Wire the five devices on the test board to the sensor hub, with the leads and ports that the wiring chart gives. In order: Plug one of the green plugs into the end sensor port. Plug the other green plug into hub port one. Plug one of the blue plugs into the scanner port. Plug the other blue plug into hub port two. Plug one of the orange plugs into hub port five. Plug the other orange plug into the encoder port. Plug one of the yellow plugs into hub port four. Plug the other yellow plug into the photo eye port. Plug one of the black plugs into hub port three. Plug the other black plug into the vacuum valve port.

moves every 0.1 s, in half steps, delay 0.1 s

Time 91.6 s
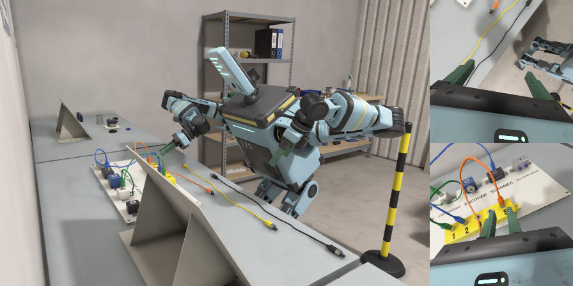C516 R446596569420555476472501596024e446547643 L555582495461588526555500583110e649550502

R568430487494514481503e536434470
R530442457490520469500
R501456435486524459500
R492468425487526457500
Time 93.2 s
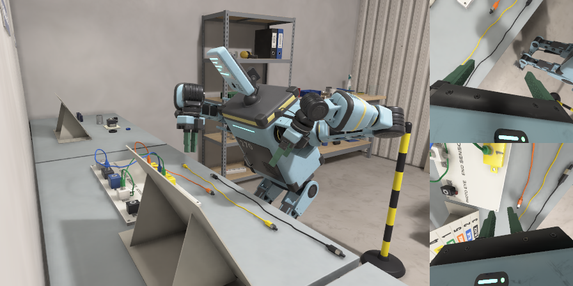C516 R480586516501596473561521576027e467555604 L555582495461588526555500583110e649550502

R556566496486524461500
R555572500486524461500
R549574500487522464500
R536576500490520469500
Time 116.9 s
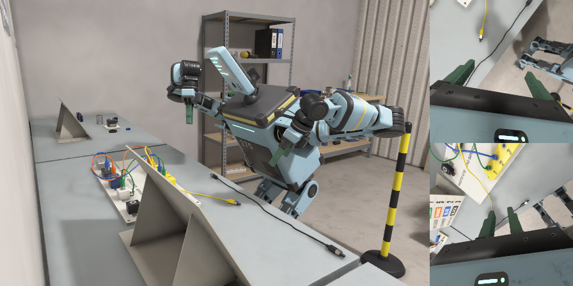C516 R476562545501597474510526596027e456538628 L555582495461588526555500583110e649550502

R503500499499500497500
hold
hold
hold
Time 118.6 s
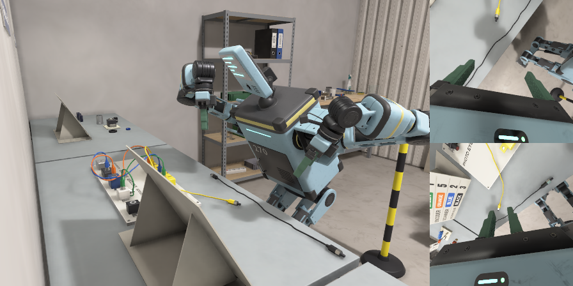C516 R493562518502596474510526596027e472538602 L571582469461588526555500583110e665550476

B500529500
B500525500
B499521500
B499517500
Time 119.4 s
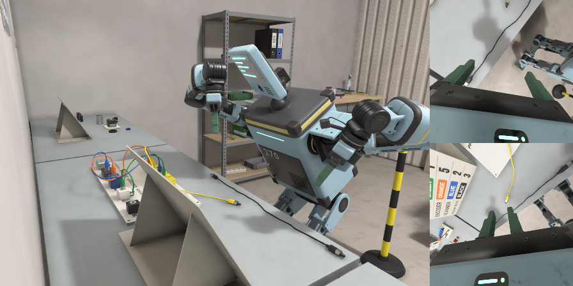C516 R501563506502596474510526596027e480538589 L579582457461588526555500583110e673550464

hold
hold
hold
hold
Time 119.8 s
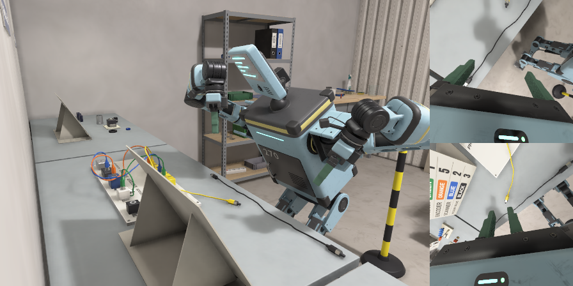C516 R501562506502596474510526596027e480538590 L579582457461588526555500583110e673550464

R509524492501506490500
R520552484503514480500
R527576477503518472500
R531590472503522465500
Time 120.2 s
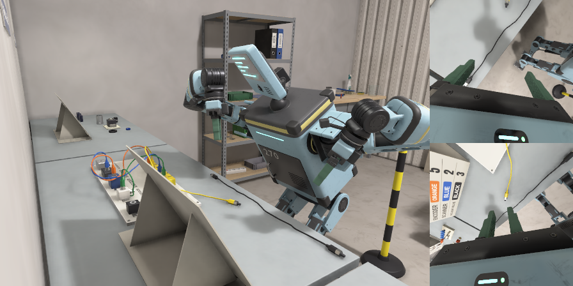C516 R504573503513596474522522595027e478545587 L579582457461588526555500583110e673550464

R533598471505524461500
R536598470505526461500
R536598470504524463500
R533598473505522466500
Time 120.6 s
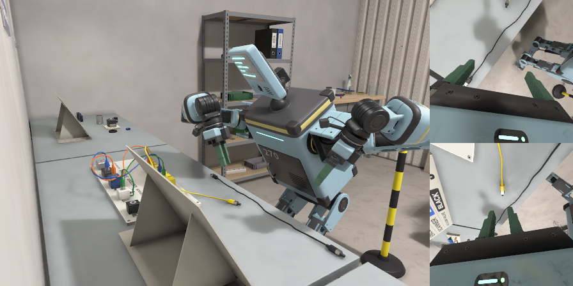C516 R512595497535590473544510589027e475562584 L579582457461588526555500583110e673550464

R524590481503518473500
R513580487502512482500
R506564494501508490500
R503548499499504496500
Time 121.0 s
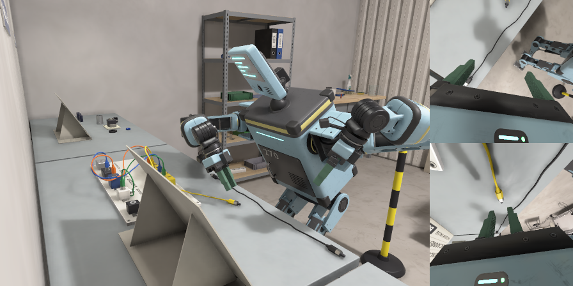C516 R516612494545584471554500584027e474575584 L579582457461588526555500583110e673550464

R500526500
hold
hold
hold
R502510501
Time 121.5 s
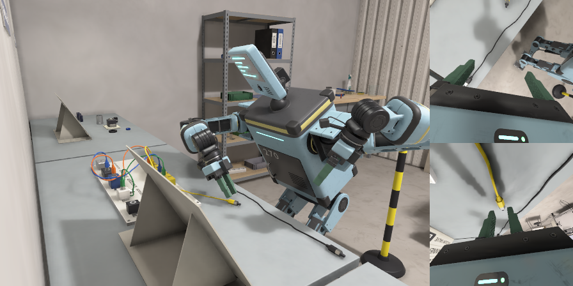C516 R516616494546584470554500584027e474577585 L579582457461588526555500583110e673550464

R506522500500498500500
R504526499
R502522501
R500518500
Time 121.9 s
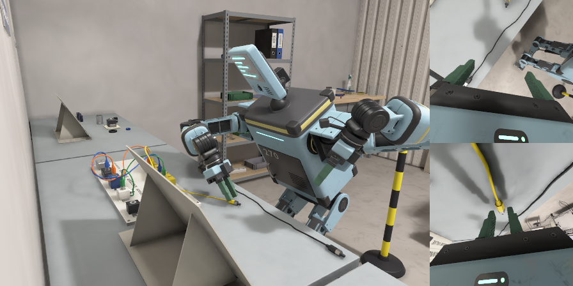C516 R517620493546584471553500584027e474580584 L579582457461588526555500583110e673550464

R500516500
hold
R500502500
R500500500500500500473
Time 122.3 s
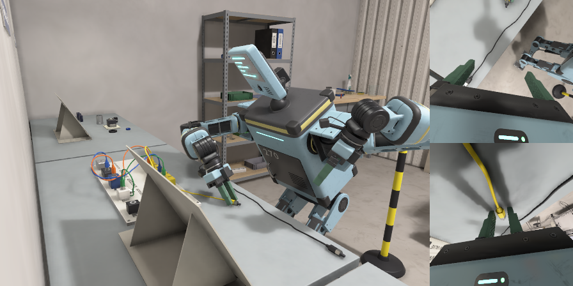C516 R517623494546584471553500585027e474581584 L579582457461588526555500583110e673550464

hold
hold
hold
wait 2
R498468499
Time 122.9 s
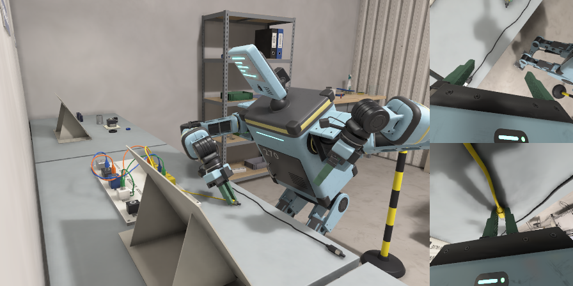C516 R517623494546584471553500584016e474581584 L579582457461588526555500583110e673550464

R496434499501498504500
R490408499499490515500
R482394496497482527500
R475386493495478534500
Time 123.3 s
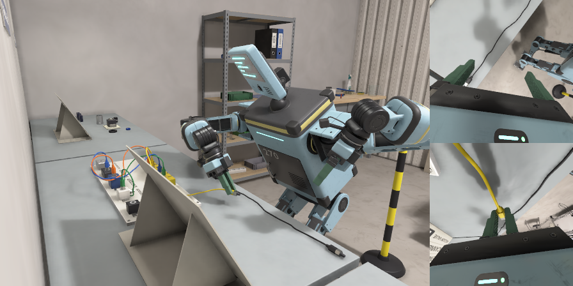C516 R515607493541587472549505587016e475568582 L579582457461588526555500583110e673550464

R470386494495476539500
R468386493495474540500
R467388491495474540500
R455402489495474540500
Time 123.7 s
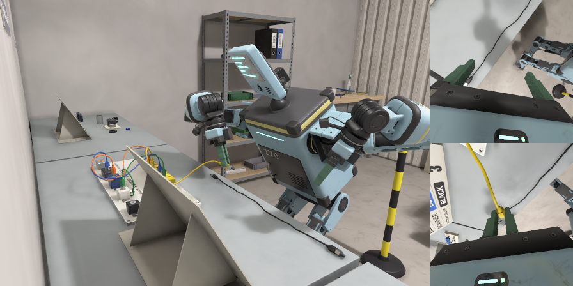C516 R508582492519595475528520594016e483548577 L579582457461588526555500583110e673550464

R439422486494474542500
R416450480494474542500
R398474476495474540500
R386490474495474540500
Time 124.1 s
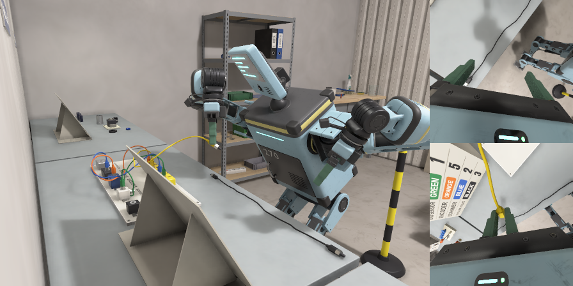C516 R493566488494596473501527596016e489539575 L579582457461588526555500583110e673550464

R379498471492474542500
R378502468492474542500
R379504469492476542500
R383508470494476542500
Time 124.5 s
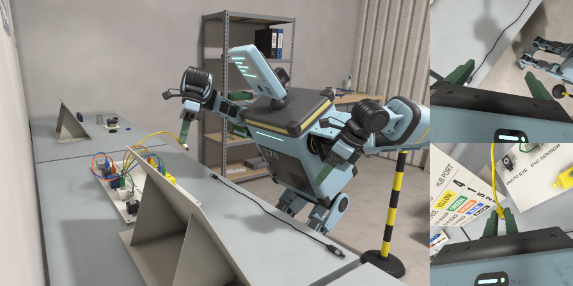C516 R466565482472589466473527592016e489541573 L579582457461588526555500583110e673550464

R387518472494474542500
R398538476492474542500
R412556480491474544500
R430578482492474542500
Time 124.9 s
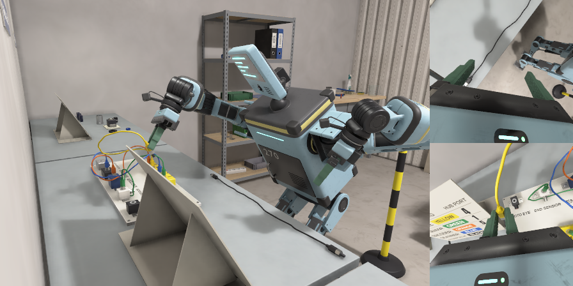C516 R443571477453576455448518584016e484548575 L579582457461588526555500583110e673550464

R444594485493474540500
R462596489495478534500
R477588494495484526500
R491572497497488516500
